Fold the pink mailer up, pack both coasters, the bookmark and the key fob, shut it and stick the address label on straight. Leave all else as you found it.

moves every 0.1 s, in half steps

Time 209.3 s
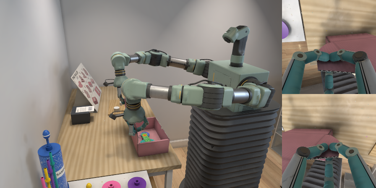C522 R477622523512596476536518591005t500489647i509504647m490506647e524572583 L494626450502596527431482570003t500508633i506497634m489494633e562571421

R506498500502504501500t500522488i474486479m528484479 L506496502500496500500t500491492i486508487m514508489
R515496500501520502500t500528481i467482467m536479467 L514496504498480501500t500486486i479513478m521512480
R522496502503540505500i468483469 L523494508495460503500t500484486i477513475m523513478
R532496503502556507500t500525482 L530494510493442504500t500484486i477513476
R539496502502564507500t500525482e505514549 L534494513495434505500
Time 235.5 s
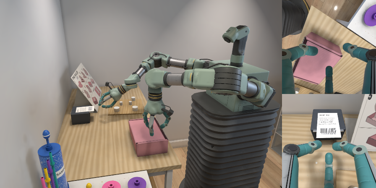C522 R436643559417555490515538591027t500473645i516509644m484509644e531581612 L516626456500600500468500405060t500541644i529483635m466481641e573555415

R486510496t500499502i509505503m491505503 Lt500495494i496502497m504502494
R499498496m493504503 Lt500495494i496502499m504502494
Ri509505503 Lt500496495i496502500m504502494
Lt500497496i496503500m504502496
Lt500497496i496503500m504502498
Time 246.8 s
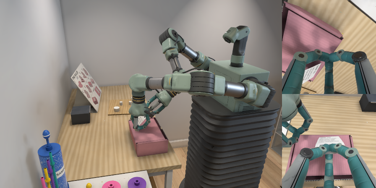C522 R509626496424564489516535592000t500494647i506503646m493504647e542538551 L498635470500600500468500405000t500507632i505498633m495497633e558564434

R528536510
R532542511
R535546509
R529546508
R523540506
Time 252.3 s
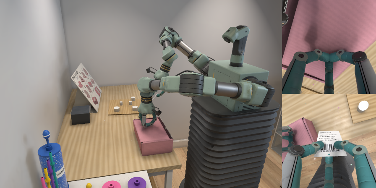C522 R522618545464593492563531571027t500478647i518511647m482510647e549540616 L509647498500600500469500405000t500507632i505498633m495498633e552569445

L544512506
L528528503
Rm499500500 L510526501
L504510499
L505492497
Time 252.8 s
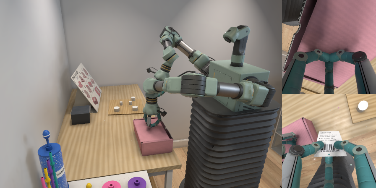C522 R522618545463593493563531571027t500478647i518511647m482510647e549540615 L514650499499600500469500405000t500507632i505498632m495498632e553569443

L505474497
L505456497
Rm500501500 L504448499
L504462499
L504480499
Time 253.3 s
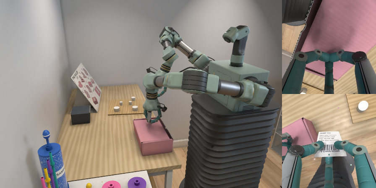C522 R522618545463593493563530571027t500478647i518511647m481511647e549540615 L515643499500600500469500405000t500507632i505498633m495498633e554565443

L502492499
hold
hold
hold
Rm500499500
hold
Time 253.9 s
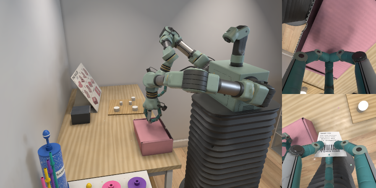C522 R522618545463593493563531571027t500478647i518511647m481511647e549540615 L515642499500600500469500405000t500507632i505498633m495498633e554564443

R503496497m500499499 L503498497
hold
hold
hold
hold
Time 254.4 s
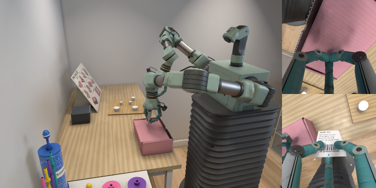C522 R522618545463593493563531571027t500478647i518511647m481510646e549540615 L515642498500600500469500405000t500507632i505498633m495498633e554564443

L535494499500502500500
Rm500501501 L568488500e514480477
L601486500e521474466
L618486501500502500500e521476466
L624496502e517488467
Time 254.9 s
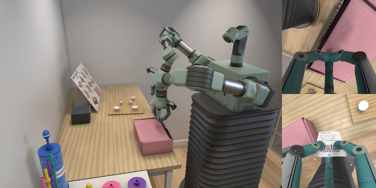C522 R522618545463593493563531571027t500478647i518511647m481511647e549540615 L530640499499600500468500405000t500507632i505498633m495498633e558560438

L616508500e511496474
L589536499e499516487
L558562499
L529584501
L510590501
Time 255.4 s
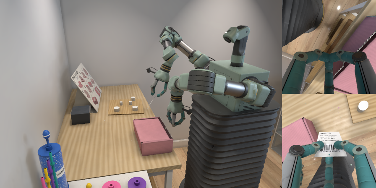C522 R522618545463593493563531571027t500478647i518511647m481511647e549540615 L547650499500600500467500406000t500507632i505498633m495498633e557564435

Rm500499500 L496582499
L487568494
R504496499 L473542493
L463520490
Rm500500499 L457506491
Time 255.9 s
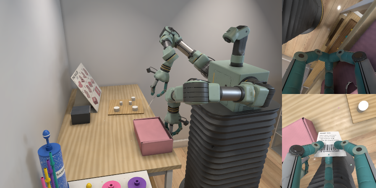C522 R522618545463593493563531571027t500478647i518511647m481510647e549540615 L543663498500600500467500406000t500507632i505498633m495498633e554574436

L457500491
L457498491
L463494492t500484487i478512478m522512478
L486472496t500488491i482510484m518510484
L510444501t500491494i486507489m513507489
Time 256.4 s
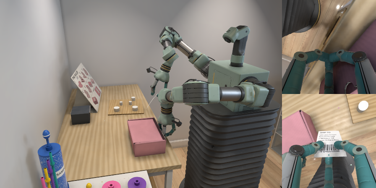C522 R522618545463593493563531571027t500478647i518511647m481510646e549540615 L534663497500600500467500405000t500507632i505498633m495497633e554574436

Rm500501501 L518412503t500492494i487507490m513507490e518436494
L508394500t500491493i486507488m514508488
L485390488t500489492i484509486m516509486
L462402473t500487490i482510483m519510483
L431434455t500485488i480511480m520512480
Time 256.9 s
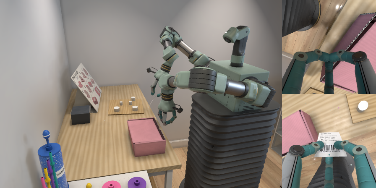C522 R522618545463593493563531571027t500478647i518511647m481511647e549540615 L534644496499600500467500406000t500507632i505498633m495497633e559560434

Rm501499500 L409466438t500484487i478512478m522513477
L396488426t500483485i476513475m524513474
L395494420
L394494424
L397492429
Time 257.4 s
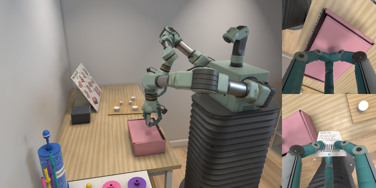C522 R522618545463593493563530571027t500478647i518511647m482511647e549540615 L511637480500600500467500405000t500507632i505498633m495498633e560561432

L406490435
Rm499500500 L420488443
L450492462
hold
Rm500500499
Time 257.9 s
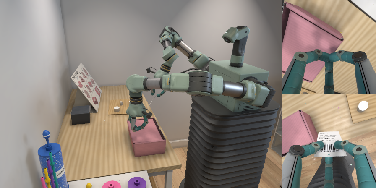C522 R522618545463593493563530571027t500478647i518511647m481511647e549540615 L495636469501600500467500406000t500507632i505498633m495498633e557564436

hold
hold
hold
hold
R492496467504494509500
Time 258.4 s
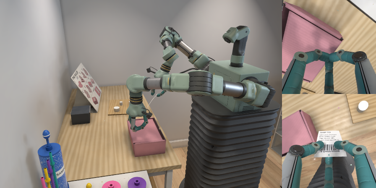C522 R522618545463593493563531571027t500478647i518511647m481510646e549540615 L495636469500600500467500406000t500507632i505498633m495498633e557564436

R481494433505486520500m499501501
R471494399509480529500
R466494387510480534500
R464498387512480534500
R466500394512480534500e481486364
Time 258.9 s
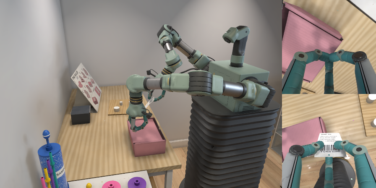C522 R515617525447584493547536581028t500478647i518511647m481511647e543535592 L495636469500600500467500406000t500507632i505498633m495498633e557564436

R470506405511482530500m501500500e486494374
R471508414511484528500
R473512416509486527500
R475516417511486528500m501499500
R476516419510488525500
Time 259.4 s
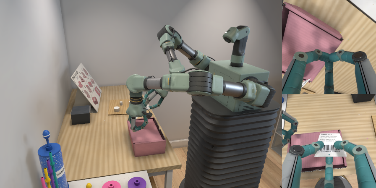C522 R508620505430571492528537588027t500478647i518511647m481511647e541535565 L495636469500600500467500406000t500507632i505498633m495498633e557564436

R477514430511490522500
R485508455507492514500
hold
hold
R501496502499500502500m499500500
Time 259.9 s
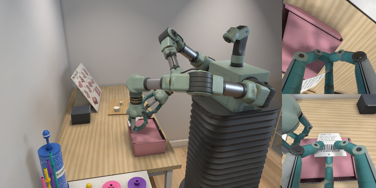C522 R504622495424564492520535592027t500478647i518511647m482511647e542537553 L495636469500600500467500406000t500507632i505498633m495498633e557564436

hold
R502498501
R504502501m500500499
R514518504
R521536506
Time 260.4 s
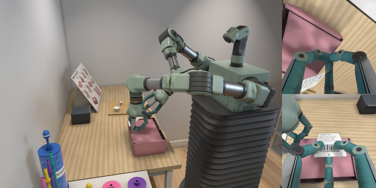C522 R505623495424564492520535592027t500478647i518511647m481510646e542538552 L495636469500600500467500406000t500507632i505498633m495498633e557564436

R527548507
R525548507
R521542506
R517538505m499501501
R517534505e494524478
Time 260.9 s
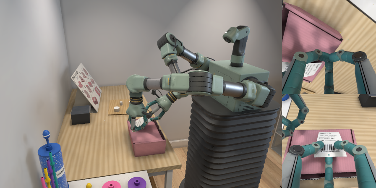C522 R510633496423564492519535592027t500478647i518511647m481511646e540544547 L495636469500600500467500406000t500507632i505498633m495498633e557564436

R517534505e494522478
R517530505
R515528504
R512518503m501500500
hold
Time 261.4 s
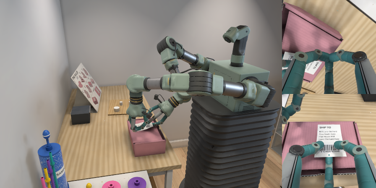C522 R513640497424564492520535592028t500478647i518511647m481511647e539548542 L495636469500600500467500406000t500507632i505498633m495498633e557564436

hold
hold
hold
hold
R501498504m500499500
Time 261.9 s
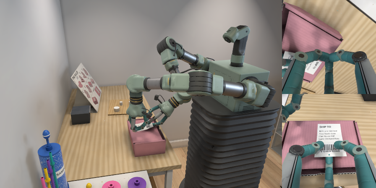C522 R513640497424564492520535592027t500478647i518511647m481511647e539548542 L495636469500600500467500406000t500507632i505498633m495498633e557564436

hold
hold
R501498502
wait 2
L500504529
L499514558
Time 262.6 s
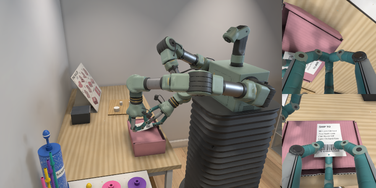C522 R513640497424564492520535592027t500478647i518511647m481510647e539548542 L495636470500600500467500405000t500507632i505498633m495498633e556564437

L498522584500502500500
Rm500501499 L498526593
L498526593
L498528584
L499536564
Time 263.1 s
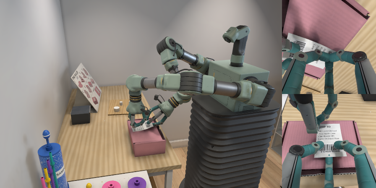C522 R513640497424564492520535592027t500478647i518511647m481511646e539548542 L494642489500600500466500406000t500507632i505498633m495498633e551569450

Rm500500501 L501542542
L504542522
L504534507
L504520501
L504514499m523513475
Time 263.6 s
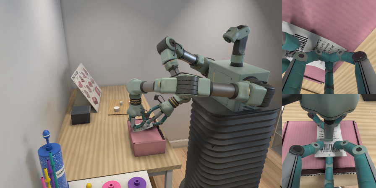C522 R513640497423564492520535592027t500478647i518511647m481511647e539548542 L494649494499600500467500406000t500507632i505498632m495498633e549573454

hold
hold
R498494499t500492500i507504500m493503499
R496490499t500491500i508504500m491505499
R494488498m490505499
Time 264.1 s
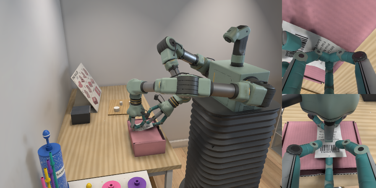C522 R512640497423564492520535592038t500472647i523513647m477514647e539548543 L494649495499600500467500406000t500507632i505498632m495498632e549574454

R494488500m492503500
R496490501i501501500m495502500
hold
Rm499500500
Rm500499500
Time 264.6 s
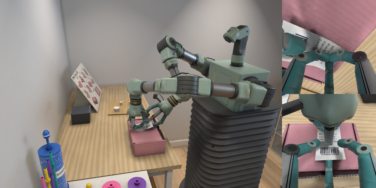C522 R511638497423564492519535592047t500470647i526515647m470517646e539547544 L494649495499600500467500406000t500507632i505498632m495498632e549574454

Rm501499500
Rm502498500
R502498501m502498500
R504498501m502498500
R512496503
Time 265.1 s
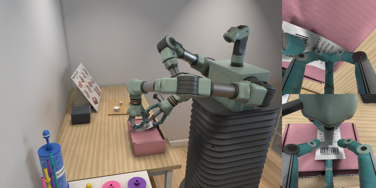C522 R511638497424564492520535592046t500470647i526515647m472516646e539547544 L494649495499600500467500406000t500507632i505498632m495498632e549574454

R522496504m502499500
R529496506
R536496505
R532494504 Lm523513476
hold
